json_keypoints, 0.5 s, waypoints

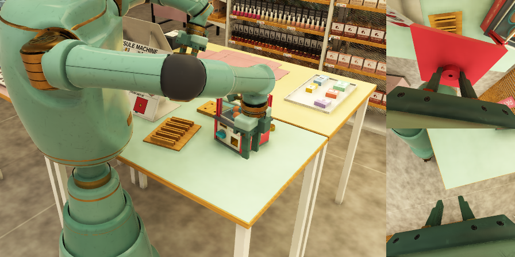R 506 -130 223, 0 0 -100, 61 80 0, 37. L 293 298 291, -27 -30 -91, 75 -66 0, 39. Base. Camera 399 -1021 831, -5 85 -52, 100 5 0
{"right": {"points": [505.6, -129.6, 343.3, 488.8, -152.5, 223.3, 523.1, -107.4, 223.3]}, "left": {"points": [324.8, 334.2, 400.3, 315.3, 278.1, 290.6, 270.6, 317.3, 290.5]}, "base": [0.0, 0.0, 0.000]}

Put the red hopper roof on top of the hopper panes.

{"right": {"points": [506.9, -130.1, 342.5, 490.0, -152.8, 222.6, 524.2, -107.8, 222.5]}, "left": {"points": [326.0, 333.5, 400.3, 301.6, 290.3, 290.6, 286.3, 303.8, 290.6]}, "base": [55.4, -39.1, 0.000]}
